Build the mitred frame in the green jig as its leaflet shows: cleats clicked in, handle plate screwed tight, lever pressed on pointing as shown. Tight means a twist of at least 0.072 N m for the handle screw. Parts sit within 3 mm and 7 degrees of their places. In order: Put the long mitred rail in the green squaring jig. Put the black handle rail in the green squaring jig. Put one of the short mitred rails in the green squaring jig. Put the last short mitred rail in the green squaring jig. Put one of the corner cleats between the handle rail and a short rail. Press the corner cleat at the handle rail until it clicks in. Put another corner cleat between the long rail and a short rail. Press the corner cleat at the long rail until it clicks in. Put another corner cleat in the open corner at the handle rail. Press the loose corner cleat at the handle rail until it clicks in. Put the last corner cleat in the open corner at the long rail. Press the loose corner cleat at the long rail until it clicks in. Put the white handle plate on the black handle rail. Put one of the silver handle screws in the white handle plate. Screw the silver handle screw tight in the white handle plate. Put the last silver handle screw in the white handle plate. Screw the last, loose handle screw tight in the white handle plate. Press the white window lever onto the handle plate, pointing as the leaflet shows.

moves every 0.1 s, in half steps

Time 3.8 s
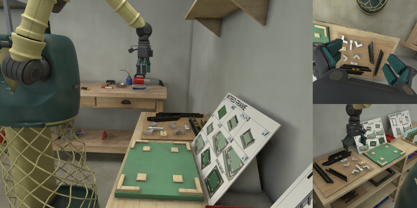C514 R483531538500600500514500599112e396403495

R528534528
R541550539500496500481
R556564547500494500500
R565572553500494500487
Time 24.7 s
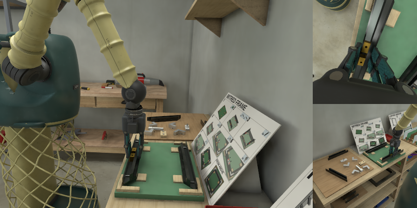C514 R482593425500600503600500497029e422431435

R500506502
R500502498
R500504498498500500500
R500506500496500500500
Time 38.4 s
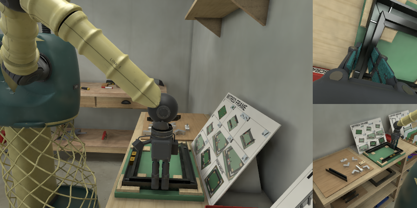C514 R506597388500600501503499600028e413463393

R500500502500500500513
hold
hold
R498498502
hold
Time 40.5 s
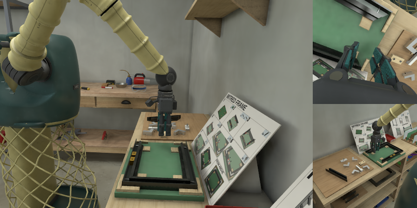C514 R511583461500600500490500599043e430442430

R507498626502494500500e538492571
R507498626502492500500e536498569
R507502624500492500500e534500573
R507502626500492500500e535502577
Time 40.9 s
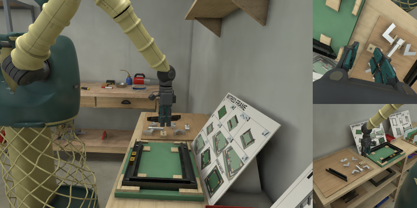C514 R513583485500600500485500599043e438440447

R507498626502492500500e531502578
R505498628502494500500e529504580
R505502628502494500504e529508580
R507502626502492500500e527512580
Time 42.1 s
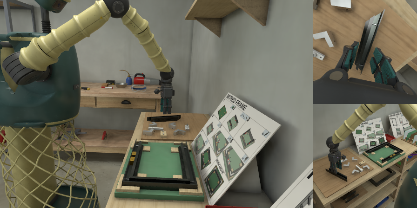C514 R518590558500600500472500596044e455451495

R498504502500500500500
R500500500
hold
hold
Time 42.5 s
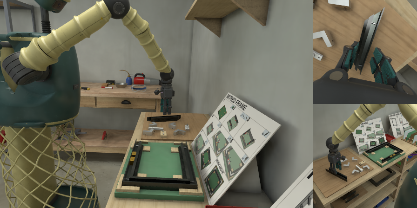C514 R517591558500600500472500596044e455451495

hold
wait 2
R500500498
hold
hold
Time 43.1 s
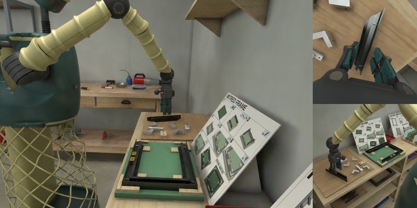C514 R517591558500600500472500596044e455451495

hold
R500510500
R500520500
R498530500
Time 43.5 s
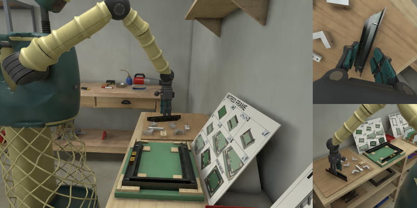C514 R517593558500600500472500596044e456453495

R498536498
R500532498
R500520500
R500508500
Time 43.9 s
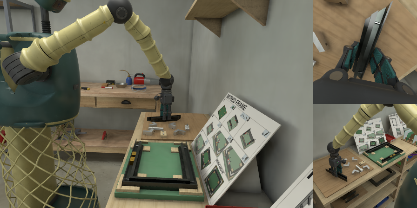C514 R517600558500600500472500596044e458456497

hold
hold
R500500500500500500476
hold
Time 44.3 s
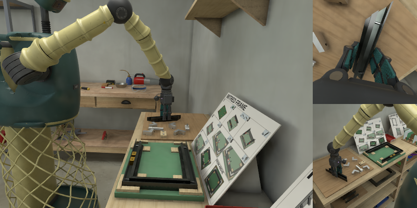C514 R517600557500600500472500596037e458456497

hold
hold
hold
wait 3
R500486502
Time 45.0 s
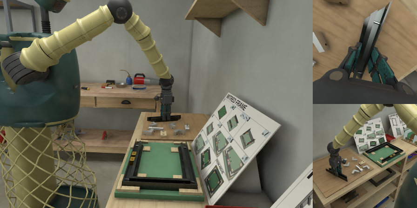C514 R517600557500600500472500596028e458456497

R500470498e491484487
R497448484e483470469
R495434462
R494432430500502500500
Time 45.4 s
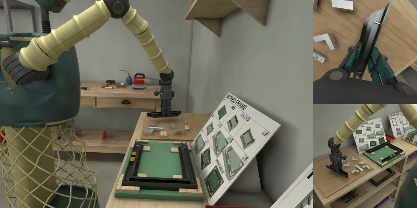C514 R517591555500600500472500596028e454450492

R494442404500506500500
R492468388500510502500e471468418
R492488382500512502500e477480418
R490500378500514500500e477484422
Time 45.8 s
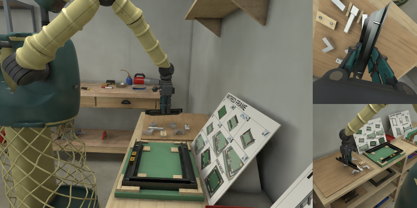C514 R515582530500600501479500598028e447442474

R490500380498514500500e476484426
R488498381498514500500e474488430
R490498380498514500500e470490430
R490500380498512500500
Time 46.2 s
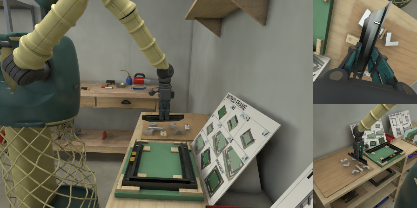C514 R513582507501600500488500599028e441439457

R490500378498512502500
R490500382500514502500
R493500390500512500500e472500434
R495502412498510500500e478502450
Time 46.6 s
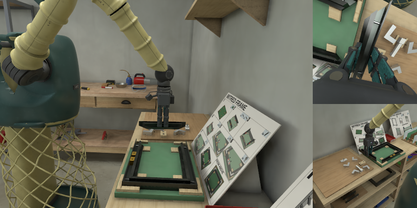C514 R510582477500600501499499600028e434438442

R494508432498508500500e485506463
R494518448e494510474
R494526456498502500500e500512480
R497528466
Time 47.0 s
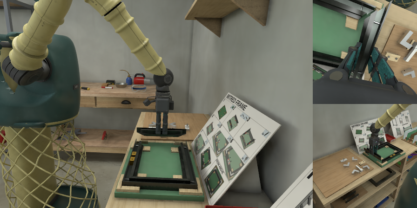C514 R509586464500600500503500600028e432441434

R500520480
R499510492
R498502498
hold
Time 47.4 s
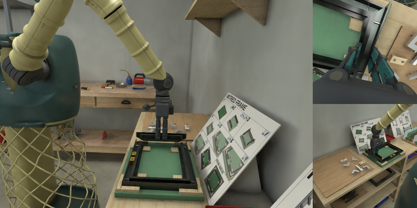C514 R509589461500600500503500600028e433442433

hold
hold
R500502502
R500506500
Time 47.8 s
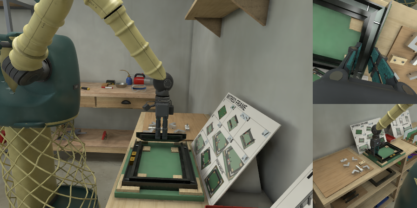C514 R509589461500600500503500600028e433442433

R500508500
R500510500
R500510500
R500510502
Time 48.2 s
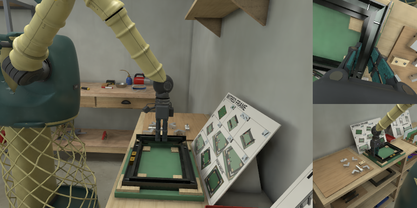C514 R509592461500600500503500600028e434444433

R500508502
R500508498
R500508496
R498508498
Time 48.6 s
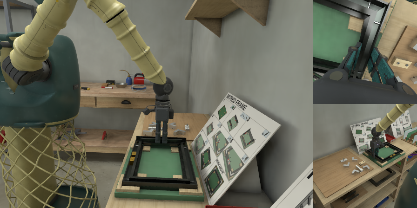C514 R509594461500600500503500600028e435445434

R498510500
R500510502500500500500
R500510502
R500508500
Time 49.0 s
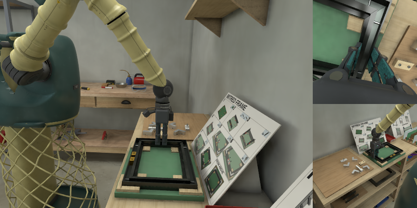C514 R509596461500600500503500600028e437446434

R500504500
R500500500
hold
hold
R500502500500500500514
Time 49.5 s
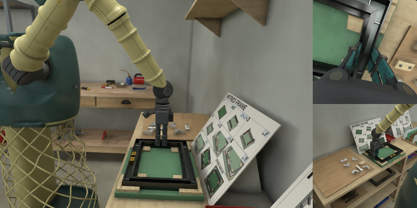C514 R509597461500600500503500600028e437446434

hold
hold
hold
hold
hold
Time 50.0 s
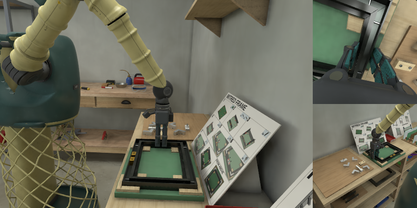C514 R509597461500600500503500600043e437446434

R500488500
R500474502
R505456512e481482494
R512444523500502500500
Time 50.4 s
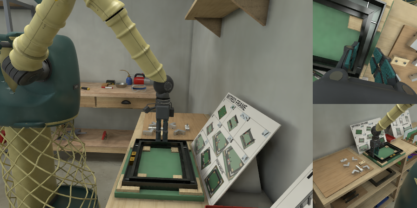C514 R509592462500600500503500600043e434444433

R528450544500508500500
R542462565500518500511
R555478584500538500500
R560492595500554500518e547504598
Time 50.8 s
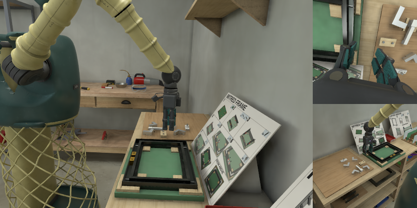C514 R520583477500600500525500597057e438440445

R561502599500558500500e549512602
R560506593500556500500e545516603
R549520578500540500500e541526583
R537534559500522498500
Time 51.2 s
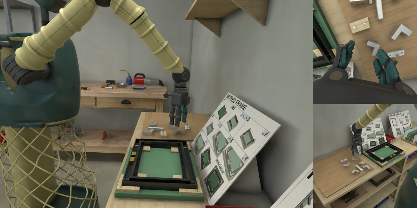C514 R531585495499600499556501583064e448445466

R523534534502510498500
R513524517
R503510506
R500502502
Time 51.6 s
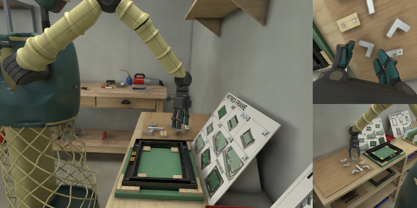C514 R534590500500600500559500580064e452449471

hold
hold
hold
R500508500
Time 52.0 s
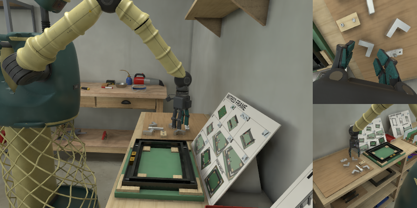C514 R534591500500600500559500581064e452449471

R498518500
R498528500498500500500
R500532500
R500526502
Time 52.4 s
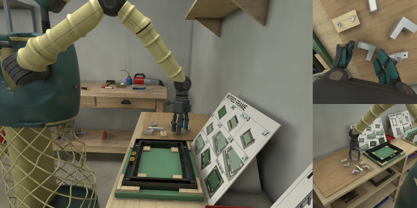C514 R534597500500600499559501581064e455452473

R500518500
R498508500
R498502500
hold
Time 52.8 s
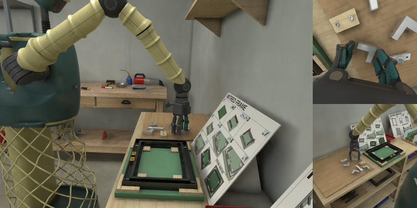C514 R534599500500600499559500581064e456454473

R500500500500500500475
hold
hold
hold
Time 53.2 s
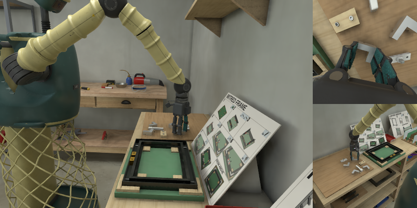C514 R534599500500600499559500581047e456454473

hold
hold
R500488502
R498474500500500500490
R489454491
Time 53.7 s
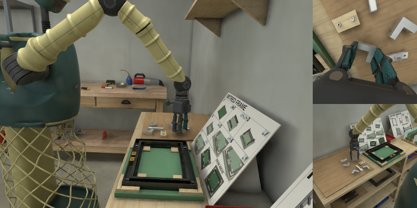C514 R534596500500600499559500581046e455452473

R476440480e466454473
R455438464500492500500e452446456
R437446447500484500500e443444443
R426466434500474502500
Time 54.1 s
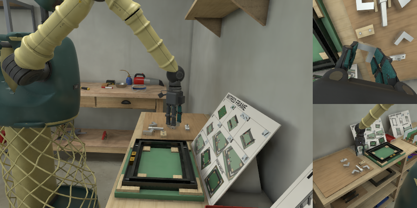C514 R525584492501600499554500584046e444440464

R419484427500466502500
R415498423500460502500
R415500421500458502500
R419500427500462502500e445484418
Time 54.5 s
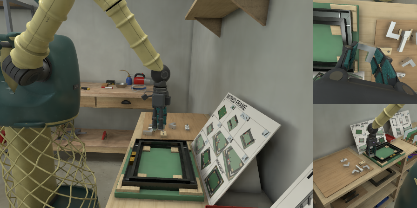C514 R506582475501600500528499596046e432434447

R424500434498466502500e448488426
R437504445498472502500e457492443
R452508458498480502500e471496460
R463518467498488500500
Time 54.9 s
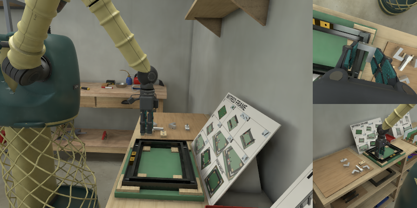C514 R492583463500600500506500600046e422432434

R468526473500492500500
R476524480
R485518487
R491510493
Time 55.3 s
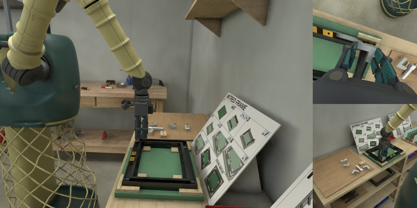C514 R486588458500600500503500600046e421433431

hold
R500500502
hold
hold
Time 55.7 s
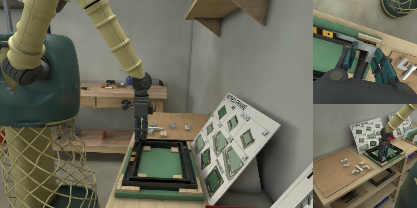C514 R486588458500600500503500600046e421433431

hold
hold
R500502502
R500506502
R500508502
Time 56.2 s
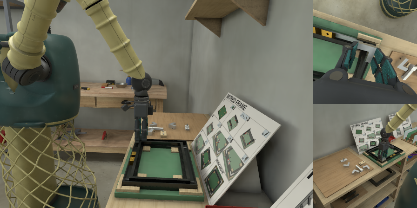C514 R487589458500600500503500600046e422433431

R500506500
R500506500
R498506500
R500508502
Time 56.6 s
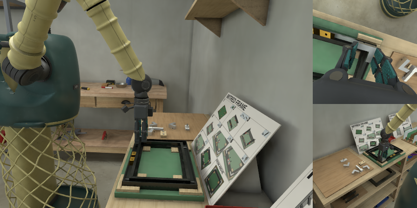C514 R486591458500600500503500600046e423434432

R500510502
R500510500
R500510500
R500506500
